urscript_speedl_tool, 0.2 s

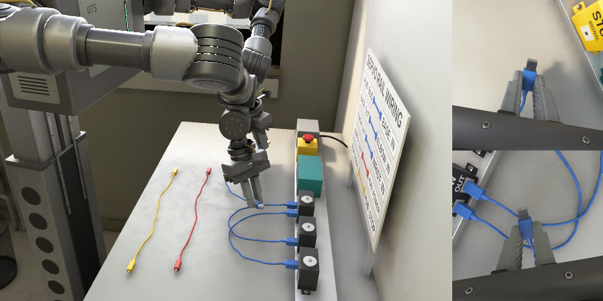R 80 619 831, 25 94 -21, -80 8 -60, 15. L 122 619 1128, 30 94 14, 61 -8 -79, 15. Base. Camera 681, 1 50 87, 100 -1 0

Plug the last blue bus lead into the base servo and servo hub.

speedl(in_tool([0.116, 0.047, 0.052, 0.36, 0.21, -1.07]), a=5) # right
rq_move(255) # right
speedl(in_tool([-0.109, 0.222, -0.005, -0.33, 0.20, 1.07]), a=5) # left
rq_move(255) # left
set_base([0.000, 0.000, 0.00])
